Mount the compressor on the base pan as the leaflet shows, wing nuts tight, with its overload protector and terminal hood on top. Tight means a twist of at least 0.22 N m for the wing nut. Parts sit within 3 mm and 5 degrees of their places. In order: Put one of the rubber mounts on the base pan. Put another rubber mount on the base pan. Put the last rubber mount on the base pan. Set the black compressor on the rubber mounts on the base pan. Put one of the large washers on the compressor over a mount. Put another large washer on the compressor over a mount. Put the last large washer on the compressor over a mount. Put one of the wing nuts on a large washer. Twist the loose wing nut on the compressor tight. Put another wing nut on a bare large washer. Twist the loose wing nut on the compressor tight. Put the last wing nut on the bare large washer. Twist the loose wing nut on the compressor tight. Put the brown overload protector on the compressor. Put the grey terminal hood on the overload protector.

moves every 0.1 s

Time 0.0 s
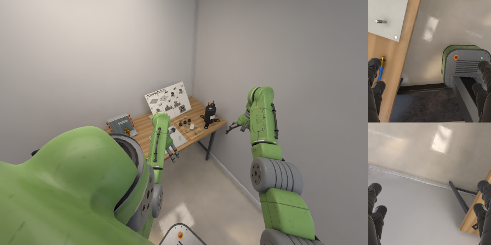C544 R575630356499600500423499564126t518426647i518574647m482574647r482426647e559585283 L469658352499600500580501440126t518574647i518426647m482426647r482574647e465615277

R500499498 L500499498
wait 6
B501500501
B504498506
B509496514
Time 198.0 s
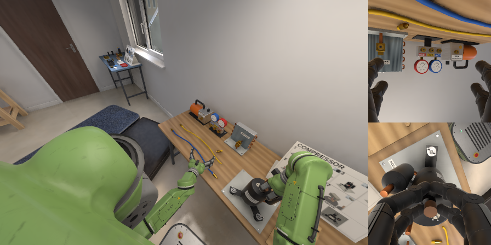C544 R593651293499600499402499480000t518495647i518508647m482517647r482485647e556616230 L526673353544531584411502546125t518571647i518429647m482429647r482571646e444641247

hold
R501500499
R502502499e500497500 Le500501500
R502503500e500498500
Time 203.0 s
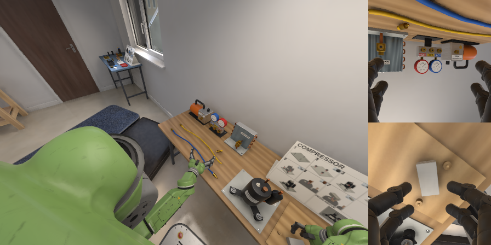C544 R625688254499600498471498404047t518468647i518532647m482531647r482469647e558625216 L526673353544531584411502546125t518571647i518429647m482429647r482571646e444641247

R512517495500489498500
R505509498501495499500
R501502499501498499500
hold
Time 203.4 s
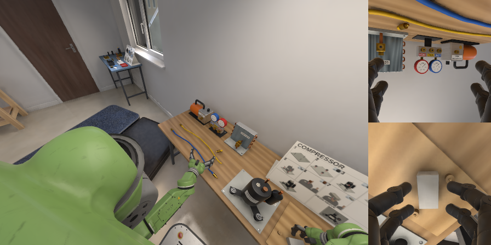C544 R627692253500600499478499402047t518468647i518532647m482531647r482469647e560626216 L526673353544531584411502546125t518571647i518429647m482429647r482571646e444641247

hold
R499508501t500503500i500497500m500497500r500503500
R500516503499501500500t500506499i500492499m500492499r500508499
R499516502t500502500i500498500m500498500r500502500
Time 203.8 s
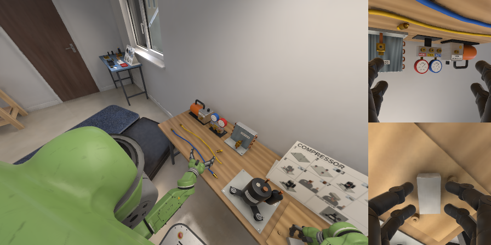C544 R628696254500600498477498403039t518472646i518527646m482527646r482473646e560627217 L526673353544531584411502546125t518571647i518429647m482429647r482571646e444641247

R499511501t500506499i500492498m500492498r500508498
R498505500t500499500i500502500m500502500r500498500
hold
hold
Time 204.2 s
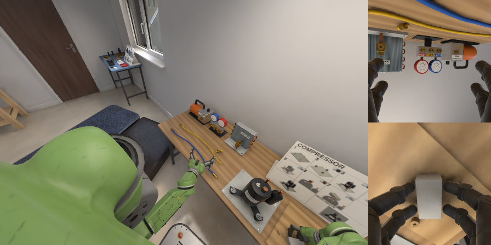C544 R627699254500600498477498403039t518472646i518527646m482527646r482473646e560628217 L526673353544531584411502546125t518571647i518429647m482429647r482571646e444641247

hold
Rt500502500i500498500m500498500r500502500
Rt500504500i500496500m500496500r500504500
hold
Rt500504500i500496500m500496500r500504500
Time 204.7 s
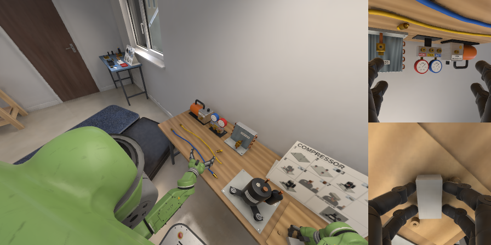C544 R627698254500600498477498403033t518475646i518525646m482525646r482475646e560628217 L526673353544531584411502546125t518571647i518429647m482429647r482571646e444641247

Rt500504500i500496500m500496500r500504500
Rt500509497i500487496m500487496r500513496
Rt500518493i500473489m500473489r500527489
Rt500523490i500466484m500466484r500534484
R499498500t500521491i500469486m500469486r500531486
R499490500t500520492i500470487m500470487r500529487
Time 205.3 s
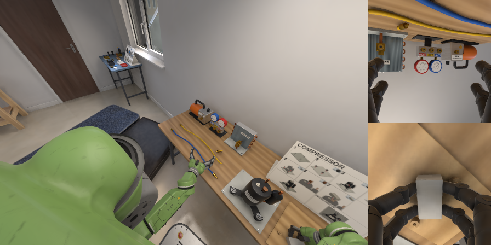C544 R627698254500600498477498403028t518478646i518522646m482522646r482478646e560628217 L526673353544531584411502546125t518571647i518429647m482429647r482571646e444641247

R498479501t500519492i500472488m500472488
R496467505500501500500r500528488
R493459510500503500500t500518493i500473489m500473489r500527489
R489454515500505500500
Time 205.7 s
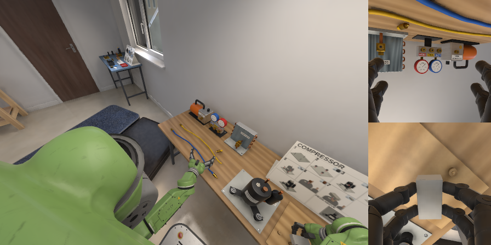C544 R626688256501600498476499403028t518478646i518522646m482522646r482478646e559625217 L526673354544531584411502546125t518571647i518429647m482429647r482571646e444641247

R486452519500506500500
R483451522500508501500m500474489r500526489
R480451524500509501500i500474489
R477455528500510501500
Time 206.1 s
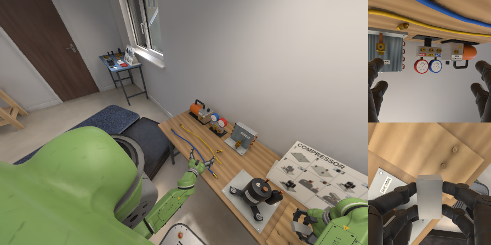C544 R620667265501600499466499406028t518478646i518522646m482522646r482478646e559617219 L526673354544531584411502546125t518571647i518429647m482429647r482571646e444641247

R473460532500512501500
R469463535499513501500e501487516
R466467537500514501500e501488518
R464473540500517501500
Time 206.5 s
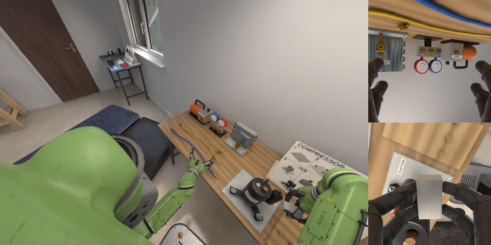C544 R607649281501600498448499415028t518478646i518522646m482522646r482478646e558611225 L526673353544531584411502546125t518571647i518429647m482429647r482571646e444641247

R463479540500519501500
R465488538500519501500
R470495533501519500500
R478503524501516500500
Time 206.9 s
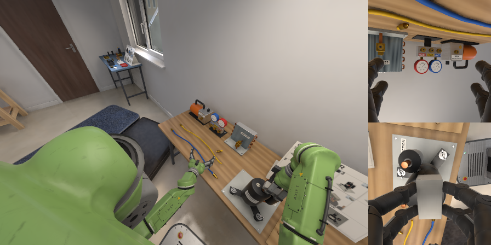C544 R592644297501600498426499433028t518478646i518522646m482522646r482478646e557608234 L526673353544531584411502546125t518571647i518429647m482429647r482571646e444641247

R487508514501512501500
R494506505501506501500
hold
hold
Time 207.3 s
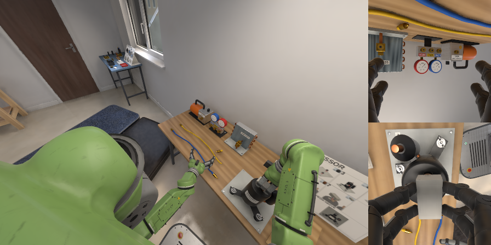C544 R589646301500600498419499442028t518478646i518522646m482522646r482478646e557610236 L526673353544531584411502546125t518571647i518429647m482429647r482571646e444641247

hold
hold
R501503499500501500500e500499500
R502505499e500501500
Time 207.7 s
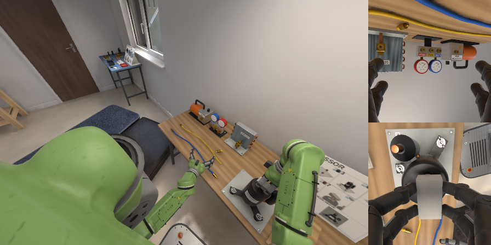C544 R589647301500600498419499442028t518478646i518522646m482522646r482478646e557610236 L526673353544531584411502546125t518571647i518429647m482429647r482571646e444641247

R501507499e500503500
R500508499e499504498
R500508499e499503498
R500508499e500503499
